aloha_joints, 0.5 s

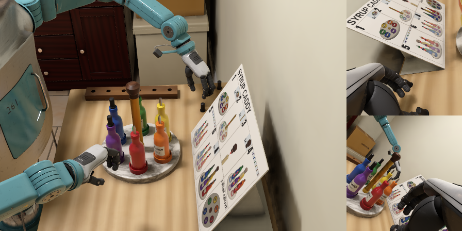R joints 79 72 -85 124 106 -26 -31, 422 -148 193, 16 37 -91, 38 83 41, 30, tips 15 24 124, 24 69 125, 6 69 125. L joints 91 64 -106 88 93 -30 -11, 558 356 88, 5 1 -100, -86 51 -4, 40, tips 15 -20 124, 24 -75 126, 7 -74 125. Torso joints 321. Base. Camera 789 -874 1026, -20 74 -64, 97 23 -4
[1.595, 1.120, -1.845, 1.530, 1.630, -0.530, -0.189, 0.42, 0.015, -0.020, 0.124, 0.024, -0.075, 0.126, 0.007, -0.074, 0.125, 1.381, 1.253, -1.483, 2.172, 1.855, -0.451, -0.538, 0.31, 0.015, 0.024, 0.124, 0.024, 0.069, 0.125, 0.006, 0.069, 0.125, 0.321, 0.000, 0.000, 0.000]

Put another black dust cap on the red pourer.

[1.505, 1.071, -1.825, 1.429, 1.689, -0.469, -0.286, 0.41, 0.015, -0.019, 0.124, 0.023, -0.074, 0.125, 0.007, -0.074, 0.125, 1.379, 1.252, -1.483, 2.171, 1.857, -0.450, -0.540, 0.31, 0.015, 0.024, 0.124, 0.024, 0.069, 0.125, 0.006, 0.069, 0.125, 0.321, 0.000, 0.000, 0.000]
